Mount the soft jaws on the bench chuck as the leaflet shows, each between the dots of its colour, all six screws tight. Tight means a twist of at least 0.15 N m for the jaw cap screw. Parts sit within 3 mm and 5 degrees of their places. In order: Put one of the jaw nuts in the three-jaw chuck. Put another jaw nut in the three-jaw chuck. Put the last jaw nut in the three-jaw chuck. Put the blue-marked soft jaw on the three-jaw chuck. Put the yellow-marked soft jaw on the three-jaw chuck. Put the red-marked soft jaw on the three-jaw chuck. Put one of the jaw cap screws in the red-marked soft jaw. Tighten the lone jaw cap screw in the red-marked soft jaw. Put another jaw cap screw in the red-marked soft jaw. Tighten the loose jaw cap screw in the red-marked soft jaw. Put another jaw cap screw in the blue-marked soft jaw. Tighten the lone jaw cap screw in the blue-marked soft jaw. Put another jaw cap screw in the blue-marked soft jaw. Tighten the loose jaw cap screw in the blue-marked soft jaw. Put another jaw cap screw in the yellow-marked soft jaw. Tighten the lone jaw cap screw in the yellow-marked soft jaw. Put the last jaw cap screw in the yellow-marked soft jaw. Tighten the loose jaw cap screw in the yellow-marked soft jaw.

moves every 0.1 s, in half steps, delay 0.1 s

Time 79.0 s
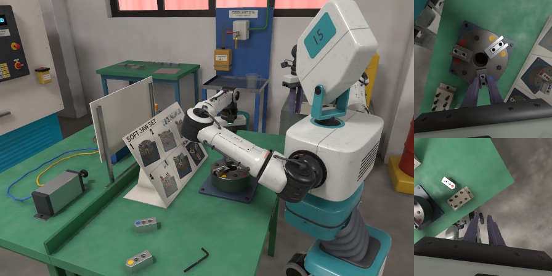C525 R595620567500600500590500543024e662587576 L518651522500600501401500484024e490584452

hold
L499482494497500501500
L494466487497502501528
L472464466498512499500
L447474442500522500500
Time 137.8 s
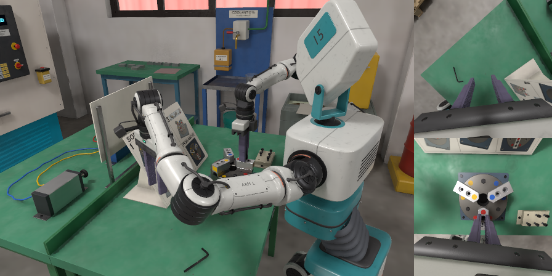C525 R531643504500600500556500583011e590563549 L460628435500600500437500578050e492593375

R500500500500608500500
R500500500500606500500e513466465
R500500500500606500500
R500500500500598500514
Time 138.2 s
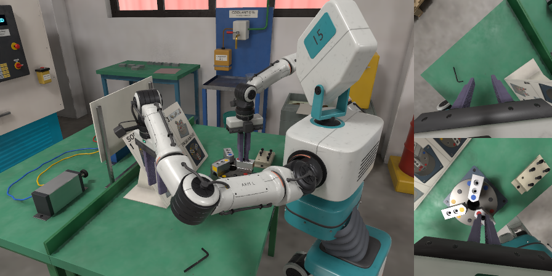C525 R531643503500600500599500516011e593556542 L460628435500600500437500578050e492593375

R500500500500562500511
hold
hold
R499500502500492500500
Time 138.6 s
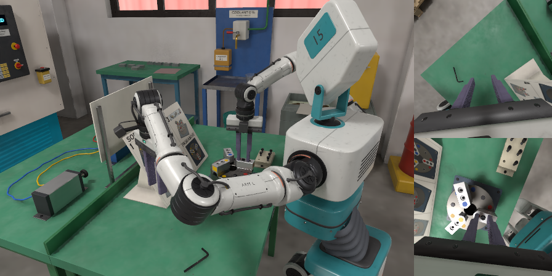C525 R531643503500600500598500478024e594553538 L460628435500600500437500578050e492593375

R500500500500454500500
R500500500500412500500
R499500502500392500500
R500500500500390500500e487534532
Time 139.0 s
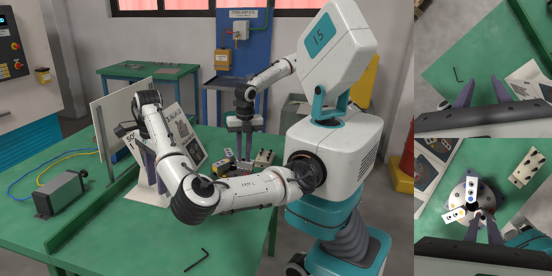C525 R531643504500600500597500523021e593556542 L460628435500600500437500578050e492593375

R500500500500390500500
R500500500502390501500e487532525
R500500500500390500500
R500502500500390500500e487530520
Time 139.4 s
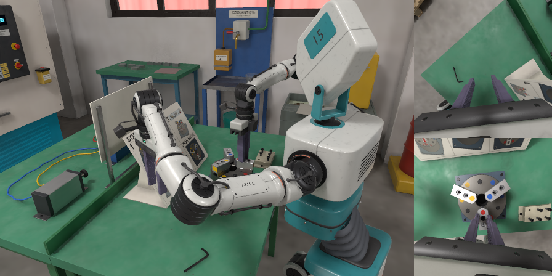C525 R531643504500600500548500588021e590564549 L460628435500600500437500578050e492594375

R500502500500390500500
R500500500502390501500
R500500500500390500500e490530512
R500500500500390500500
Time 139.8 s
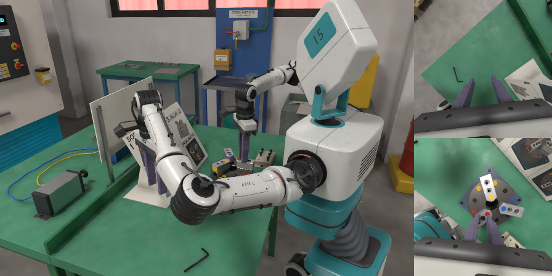C525 R531643503500600500458500591021e587573554 L460628435500600500437500578050e492594375

R500500500500390500500
R500502500500390500500e489526510
R500502500500390500500
R500500500502390501500
